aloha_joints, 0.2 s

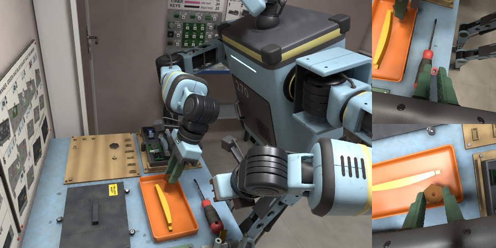R joints 102 -18 -89 78 -120 93 94, 422 189 907, 31 1 -95, 2 -100 -1, 29. L joints 99 94 -85 125 -61 66 -70, 333 329 949, -2 -59 -81, -100 2 1, 12. Torso joints 431. Base. Camera 599 758 1399, -30 -82 -48, -95 29 9
[1.725, 1.642, -1.479, 2.188, -1.058, 1.147, -1.215, 0.11, 1.782, -0.310, -1.560, 1.358, -2.092, 1.616, 1.636, 0.26, 0.431, 0.000, 0.000, 0.000]

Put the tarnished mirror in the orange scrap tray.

[1.725, 1.642, -1.479, 2.187, -1.058, 1.147, -1.214, 0.00, 1.767, -0.309, -1.575, 1.352, -2.104, 1.601, 1.637, 0.00, 0.431, 0.000, 0.000, 0.000]
